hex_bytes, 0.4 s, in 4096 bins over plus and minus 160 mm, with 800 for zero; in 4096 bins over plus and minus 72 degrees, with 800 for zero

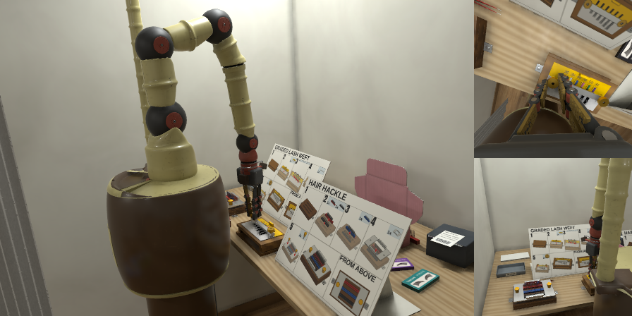R 12 573 1365, 0 100 0, 76 0 -66, 23. Base. Camera 662, -2 25 97, 100 9 0

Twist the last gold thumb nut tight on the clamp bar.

80D7FA8017FE7FF33DB69800800800
